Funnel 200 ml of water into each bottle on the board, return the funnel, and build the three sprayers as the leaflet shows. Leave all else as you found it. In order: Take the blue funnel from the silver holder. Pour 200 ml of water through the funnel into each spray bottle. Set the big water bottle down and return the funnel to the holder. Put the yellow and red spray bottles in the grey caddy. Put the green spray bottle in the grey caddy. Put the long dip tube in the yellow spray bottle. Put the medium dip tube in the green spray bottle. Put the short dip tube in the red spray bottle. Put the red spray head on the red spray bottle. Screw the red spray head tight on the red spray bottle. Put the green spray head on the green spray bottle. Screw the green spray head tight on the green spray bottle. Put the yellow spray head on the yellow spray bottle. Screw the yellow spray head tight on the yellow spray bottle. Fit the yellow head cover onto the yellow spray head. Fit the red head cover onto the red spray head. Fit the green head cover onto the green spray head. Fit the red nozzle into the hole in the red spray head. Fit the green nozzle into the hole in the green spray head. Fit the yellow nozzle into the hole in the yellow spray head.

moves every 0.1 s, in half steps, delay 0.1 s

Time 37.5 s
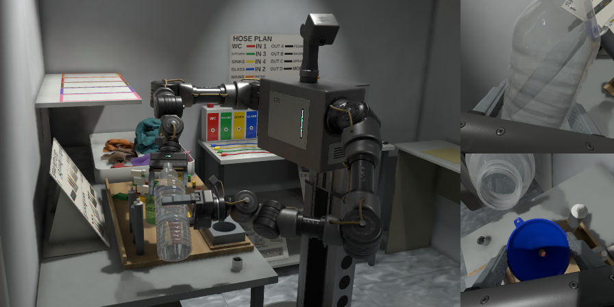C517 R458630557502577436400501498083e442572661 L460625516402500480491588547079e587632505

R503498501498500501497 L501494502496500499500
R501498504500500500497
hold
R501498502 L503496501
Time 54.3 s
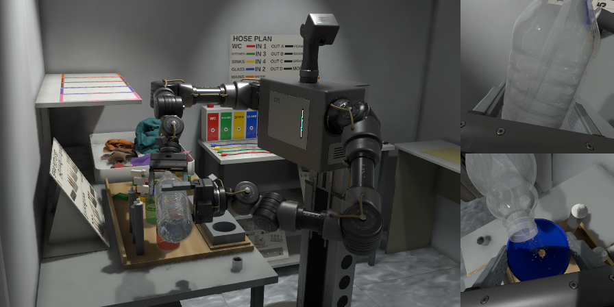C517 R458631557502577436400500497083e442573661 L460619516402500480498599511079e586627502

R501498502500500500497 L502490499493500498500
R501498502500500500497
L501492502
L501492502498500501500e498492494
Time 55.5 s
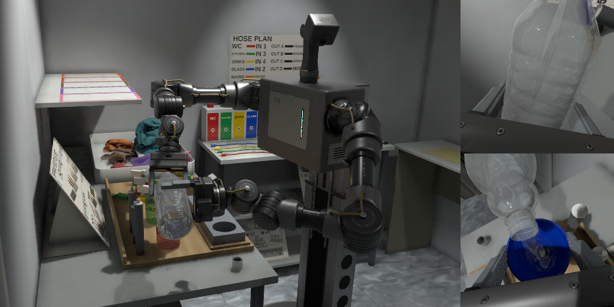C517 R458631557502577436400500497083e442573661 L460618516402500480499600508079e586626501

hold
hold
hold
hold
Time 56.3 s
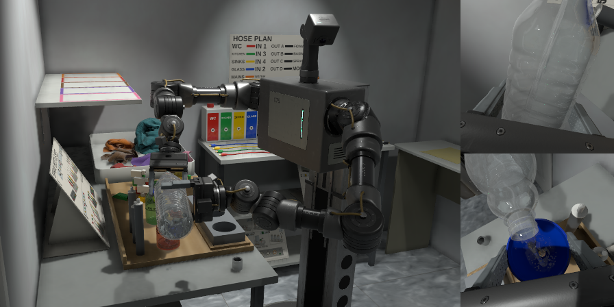C517 R458631557502577436400500497083e442573661 L460618516402500480499600508079e586626501

R501498502500500500497
R503498501498500501497
R503498501498500501497
R501498502500500500497
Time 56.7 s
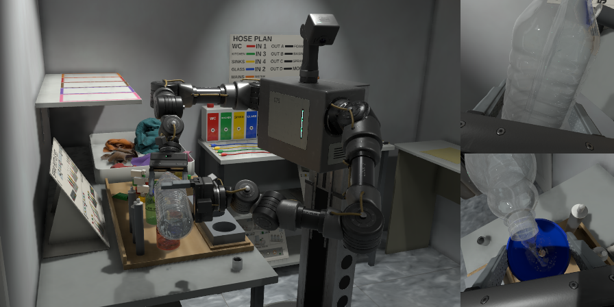C517 R458631557502577436400500497083e442573662 L460618516402500480499600508079e586626501

R501498502500500500497
hold
R503498501500500500497
R501498502500500500497
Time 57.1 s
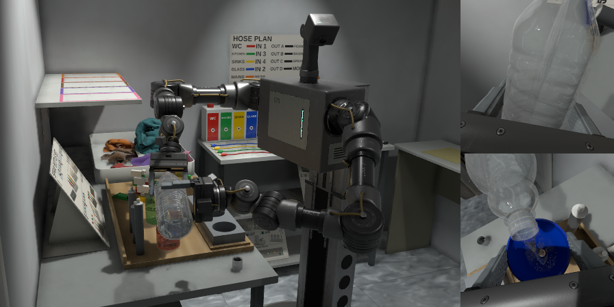C517 R458631557502577436400500497083e442573662 L460618516402500480499600508079e586626501

hold
hold
hold
R503498501500500500497
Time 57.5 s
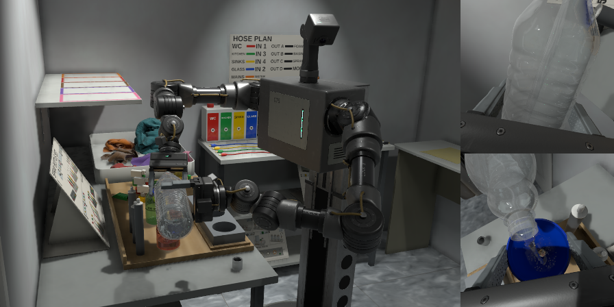C517 R458630557502577436400500497083e442573662 L460618516402500480499600508079e586626501

R503498501500500500497
R501498502500500500497
R501498502500500500497
hold
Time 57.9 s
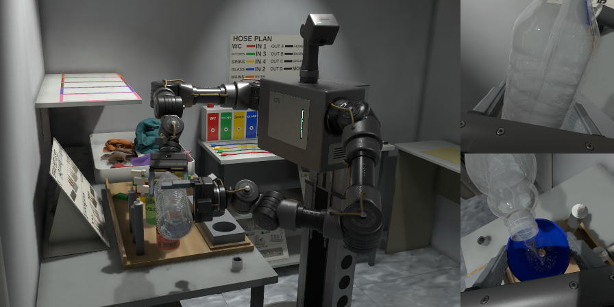C517 R458630557502577436400501497083e442573661 L460618516402500480499600508079e586626501

hold
R503498501500500500497
R503498501500500500497
R501498502500500500497
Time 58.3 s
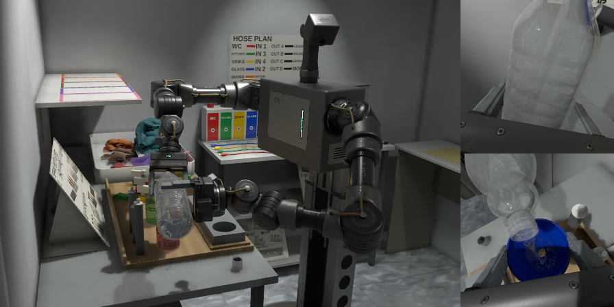C517 R458630557502577436400501497083e442573661 L460618516402500480499600508079e586626501

R501498502499500503497
hold
R503500501500500500497
R501500502500502500497
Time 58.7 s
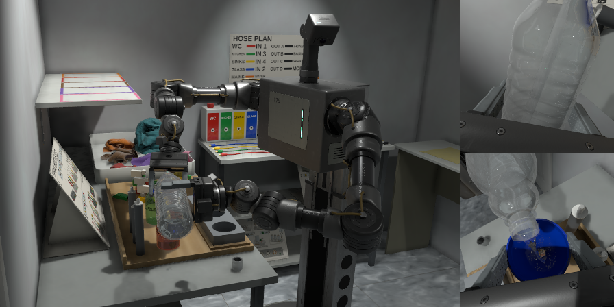C517 R458630557502577436400500497083e442573661 L460618516402500480499600508079e586626501

hold
R501498502500500500497
hold
hold
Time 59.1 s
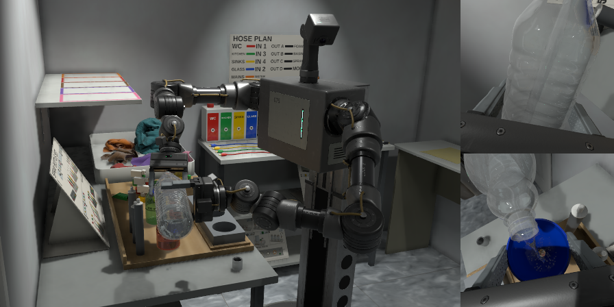C517 R458631557502577436400500498083e442573661 L460618516402500480499600508079e586626501

hold
hold
hold
hold
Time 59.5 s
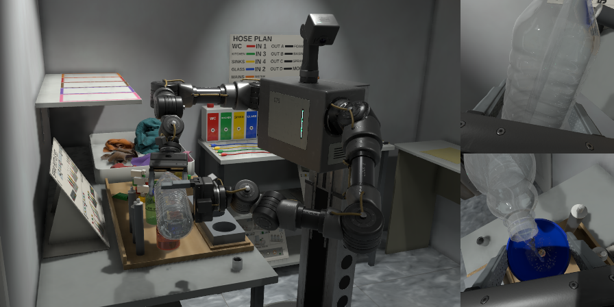C517 R458631557502577436400500498083e442573661 L460618516402500480499600508079e586626501

hold
hold
hold
hold
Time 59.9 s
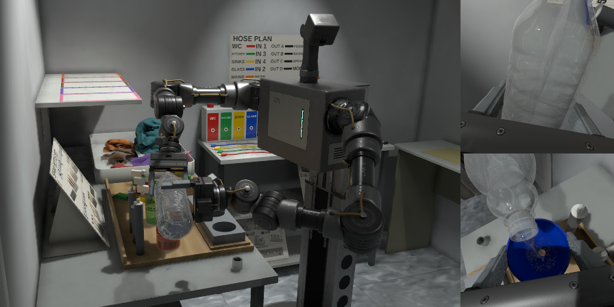C517 R458631557502577436400500498083e442573661 L460618516402500480499600508079e586626501

hold
hold
hold
hold
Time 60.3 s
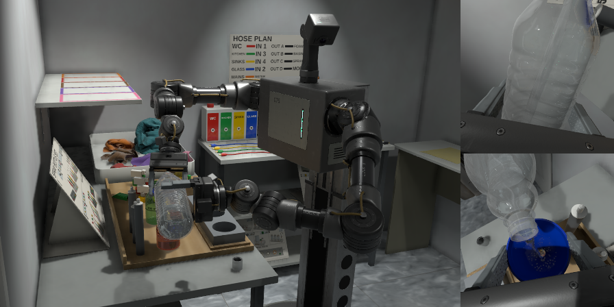C517 R458631557502577436400500498083e442573661 L460618516402500480499600508079e586626501

hold
hold
hold
hold
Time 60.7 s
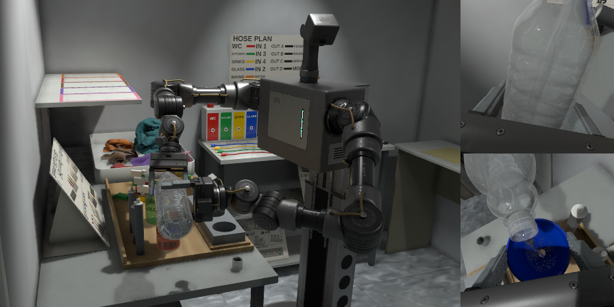C517 R458631557502577436400500498083e442573661 L460618516402500480499600508079e586626501

L503496501497500499500
L503494501496500499500
L501492502494500500500
L501492502
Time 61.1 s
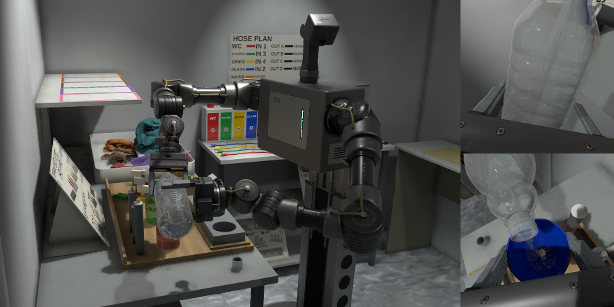C517 R458631557502577436400500498083e442573661 L460617516402500480499600506079e586625501

L501492502
hold
hold
R503498503500500500497
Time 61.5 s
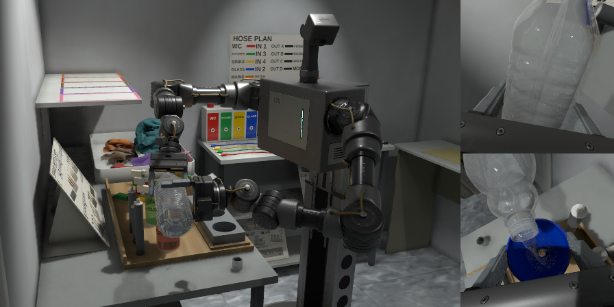C517 R458631557502577436400500498083e442573661 L460617516402500480499600505079e586625501

hold
R501498502
hold
hold
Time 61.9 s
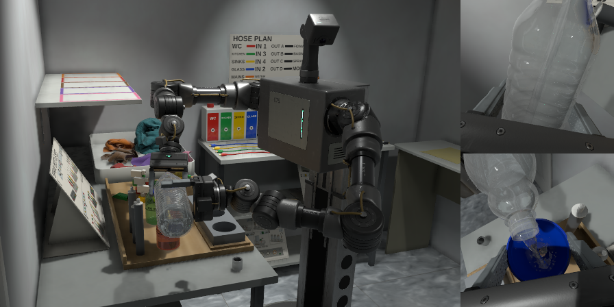C517 R458630557502577436400500498083e442573661 L460617516402500480499600505079e586625501

hold
hold
R503498501500500500497
hold
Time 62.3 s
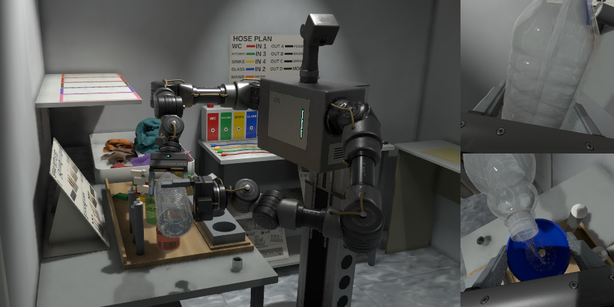C517 R458630557502577436400500498083e442573661 L460617516402500480499600505079e586625501

hold
hold
hold
hold
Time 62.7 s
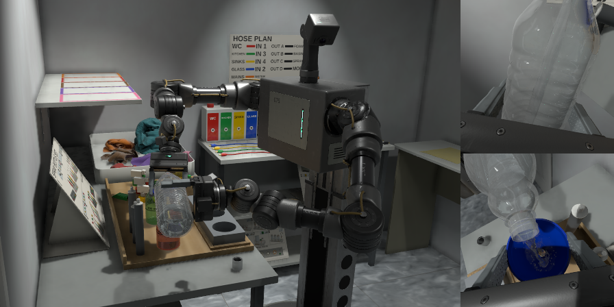C517 R458630557502577436400500498083e442572661 L460617516402500480499600505079e586625501

hold
hold
hold
hold
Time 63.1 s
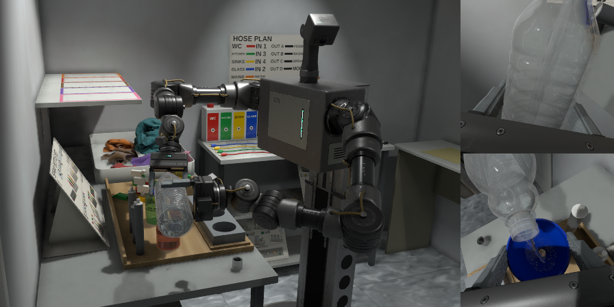C517 R458630557502577436400500498083e442572661 L460617516402500480499600505079e586625501

hold
hold
hold
hold
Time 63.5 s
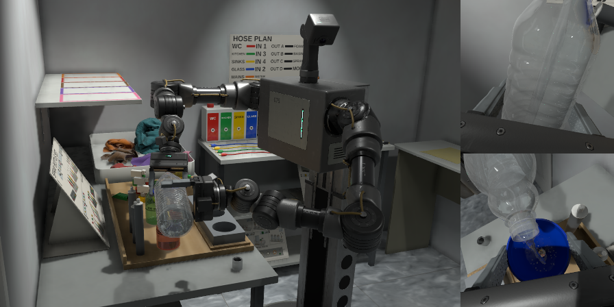C517 R458630557502577436400500498083e442572661 L460617516402500480499600505079e586625501

hold
hold
hold
hold
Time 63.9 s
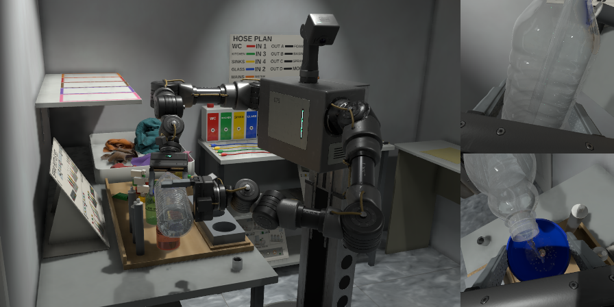C517 R458630557502577436400500498083e442572661 L460617516402500480499600505079e586625501

hold
hold
hold
L501500502503500501500
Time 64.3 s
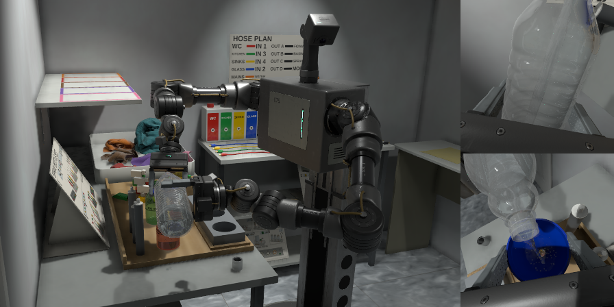C517 R458630557502577436400500498083e442572661 L460617516402500480499600505079e586625501

L501504504507500502500
L500510506514500504500
L500510506518500504500
L500510506516500503500
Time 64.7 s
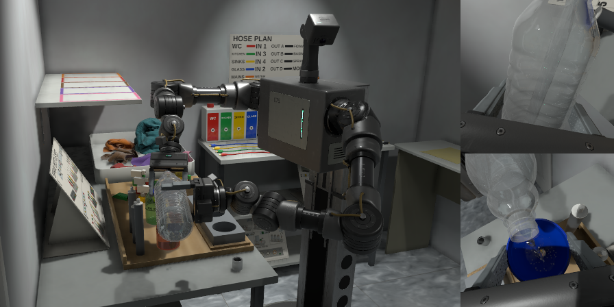C517 R458630557502577436400500498083e442572661 L460619516402500480497599513079e586627502

L501506504511500502500
L501502502
hold
hold
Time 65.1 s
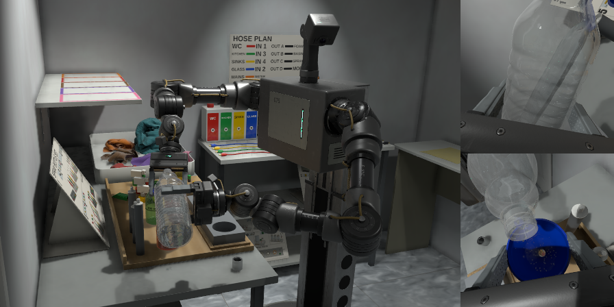C517 R458630557502577436400500498083e442572661 L460621516402500480496598521079e586629503

hold
hold
hold
hold
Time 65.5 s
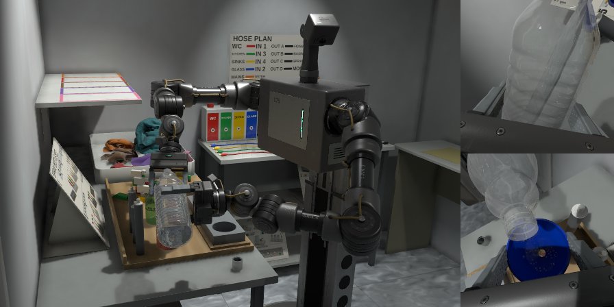C517 R458630557502577436400500498083e442572661 L460621517402500480496598521079e586628503

hold
hold
hold
hold
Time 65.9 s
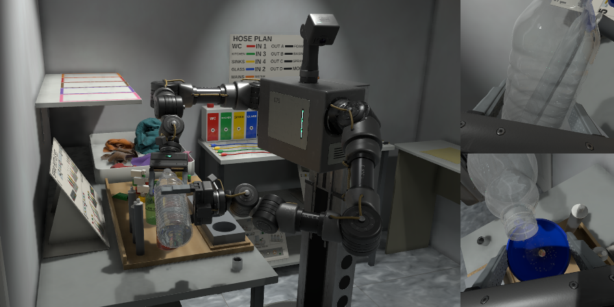C517 R458630557502577436400500498083e442572661 L460621517402500480496598521079e586628503

hold
hold
hold
hold
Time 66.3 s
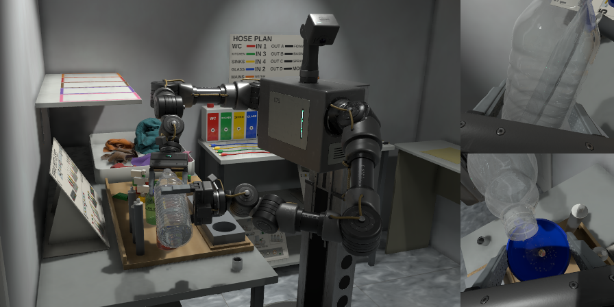C517 R458630557502577436400500498083e442572661 L460621517402500480496598521079e586628503

hold
hold
hold
hold
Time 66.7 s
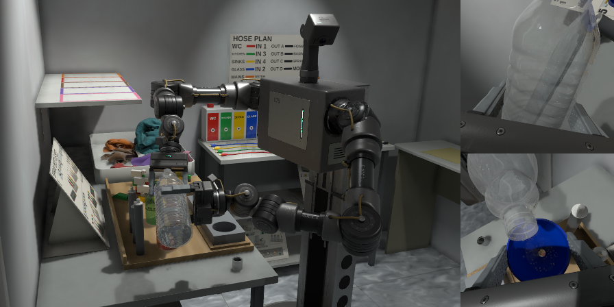C517 R458630557502577436400500498083e442572661 L460621517402500480496598521079e586628503

hold
hold
hold
hold
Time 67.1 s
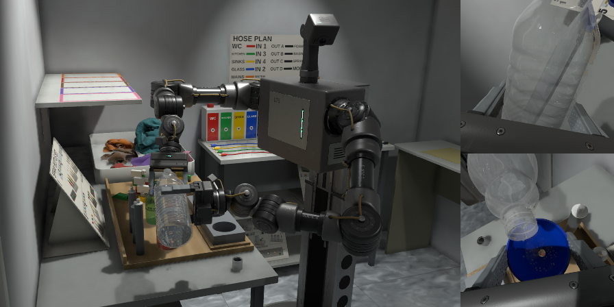C517 R458630557502577436400500498083e442572661 L460621517402500480496598521079e586628503

hold
hold
hold
hold
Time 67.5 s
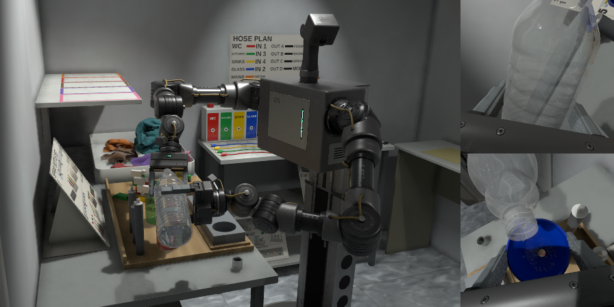C517 R458630557502577436400500498083e442572661 L460621517402500480496598521079e586628503

R501496504 L501492502
R501492504 L501490502
R501488504 L503486501
R503484501 L503482501
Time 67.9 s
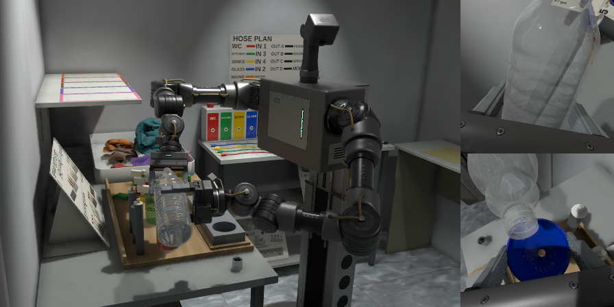C517 R458630557502577436400500498083e442572662 L460620517402500480496598521079e586628503

R503480501 L503478501
R503476501 L503476501
R501474504498500501500e500478506 L502472499
R500472506 L501470504
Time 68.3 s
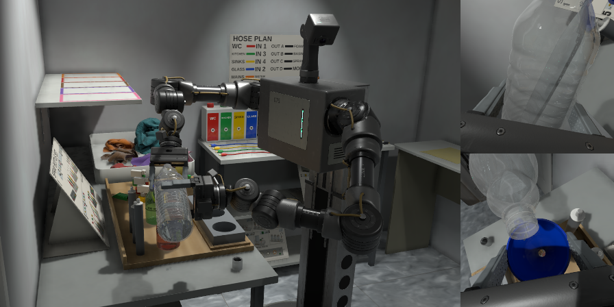C517 R458626557502577436400500498083e442570662 L460616516402500480496598521079e586627502

R499470509 L500470506
R498472513500502500500 L500470513
R496474518 L498470520
R493476524500504500500 L496472525498498501500
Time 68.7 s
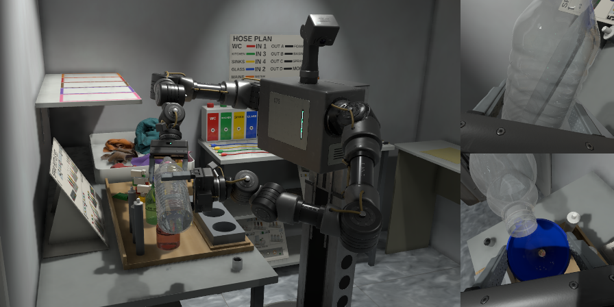C517 R458620559501576436400500499083e442566663 L460611518402500480496598521079e585625501

R491478529500504500500 L494476530498496501500
R487482534500506500500 L492478537e467506516
R484484539500508500500 L490482544500498500500e464510519
R484486544500508500500 L489486546498496501500e461518527
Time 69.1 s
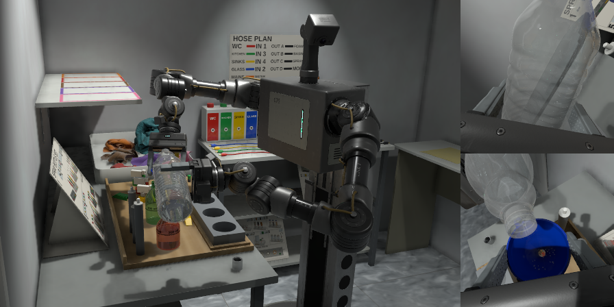C517 R455616565499576436400500502083e441563668 L458607524403500478495598521079e580626502

R484490546500508500500 L489490548498496501500
R482492546500508500500 L490492550498496501500
R483496548500508500500 L490494550499496498500
R483496548500508500500 L490494550499496498500
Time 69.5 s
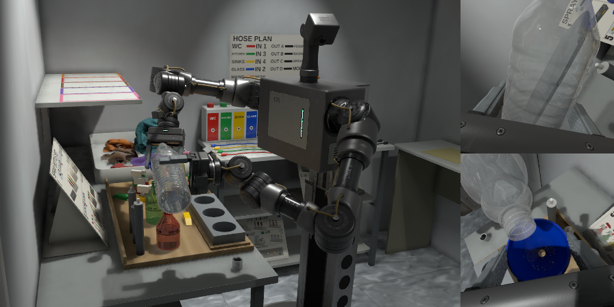C517 R452615574495576436400500508083e439561677 L456606533403500475495598520079e571630509

R484498550500508500500 L489492548498496501500
R481498549500508500500 L490494550499496503500
R481500549500510500500 L491494552498496501500
R482500546500510500500 L490496550498496501500
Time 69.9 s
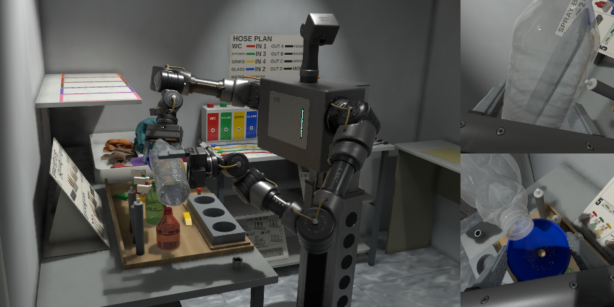C517 R448614584491576436401500514083e438562686 L454605543404500472494598520079e562637519

R483500548500508500500 L488496551498496501500
R484498546500508500500 L489496546498494501500e452518568
R486498543500508500500 L491494546
R486498539500508500500 L491494541500496500500
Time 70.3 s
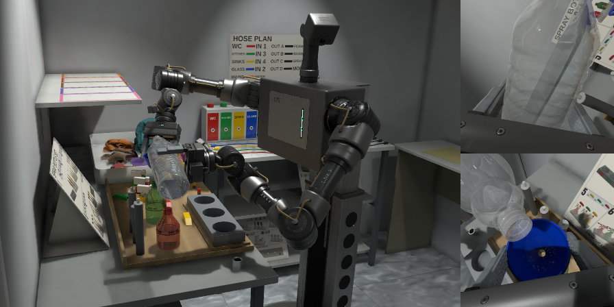C517 R444614593487576436402500520083e438562696 L451605552405500469494598520079e552642533

R489498534 L491496535
R492498526502504499500 L495496527498498501500
R494500519502504499500 L497498520
R498502511 L500498513498498501500
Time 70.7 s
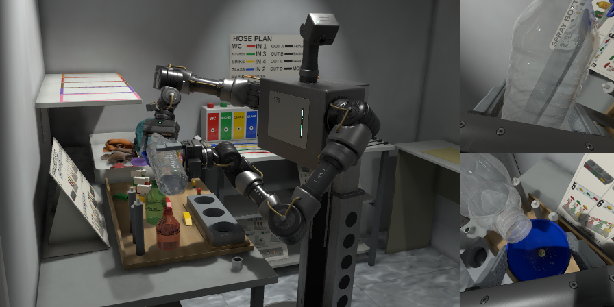C517 R441614600485577437403500524083e438563702 L450605559406500467493598520079e546644543

R498500507 L501496508
hold
L501496502
hold
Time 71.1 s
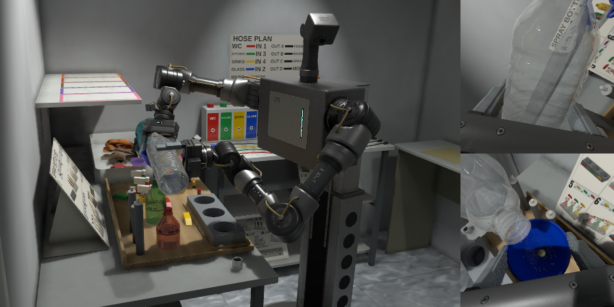C517 R441615601485577438403500524083e439563704 L449605560406500466493598520079e545645547

hold
hold
hold
R503498503
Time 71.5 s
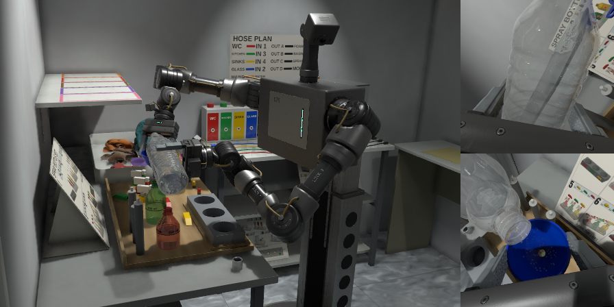C517 R441615601485577438403500524083e439563704 L449605560406500466493598520079e545645546

hold
hold
hold
hold
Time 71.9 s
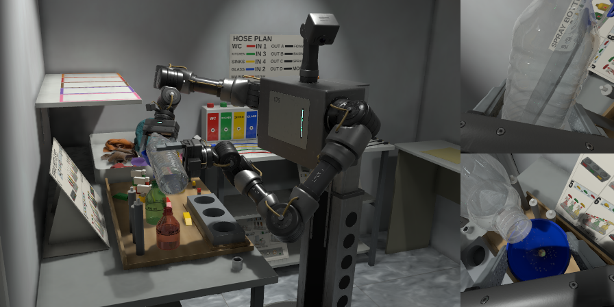C517 R441615601485577438403500524083e439563704 L449605560406500466493598520079e545645546

R503500501 L501498502
R503504501 L501500502
R503508501498502501500 L502506499497500499500
R500512500 L502510499
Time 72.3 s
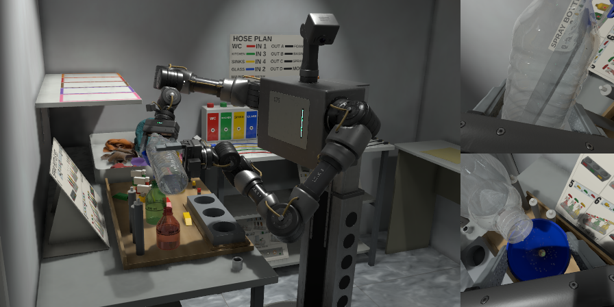C517 R441615601484577438403500525083e439563704 L449605561406500466493598520079e545645547

R500516500 L502512499497500499500
R500520500501500502500 L502514499
R502522499 L500518500496500499500
R504522499 L501520502496500499500
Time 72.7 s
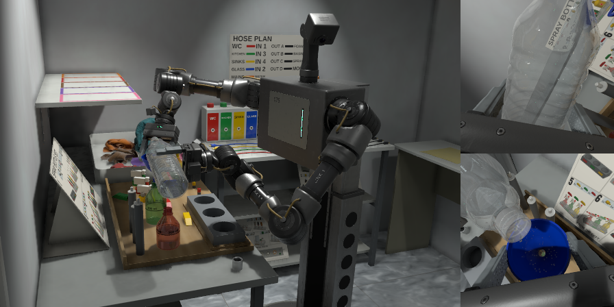C517 R441619601483576437403500525083e438565704 L449609560406500466494598519079e547646546

R502522499e499506498 L503518501
R500520500e499506498 L504518501496500499500
R500516500 L504516501
R502514499 L502512499
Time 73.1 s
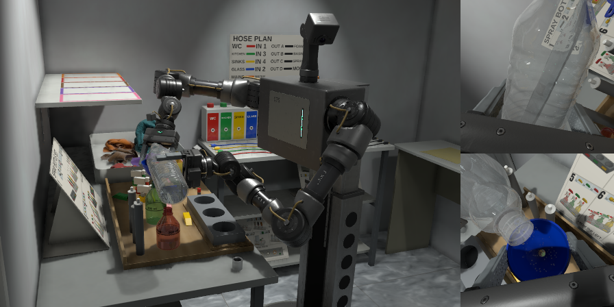C517 R441623600483576438403500525083e438567703 L450613560406500466494598517079e550648545

R502508499 L500506500497500499500
R503504501 L500502500
R501502502
hold
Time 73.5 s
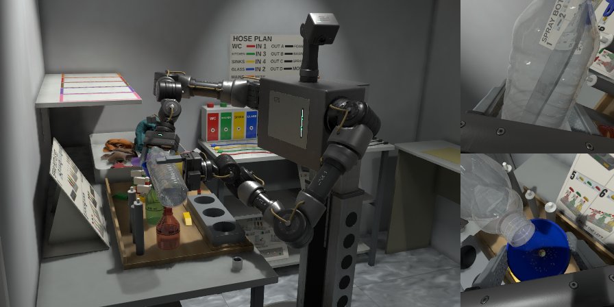C517 R441625600483576437403500525083e438569703 L449615560406500466494598517079e551648545

hold
hold
hold
hold
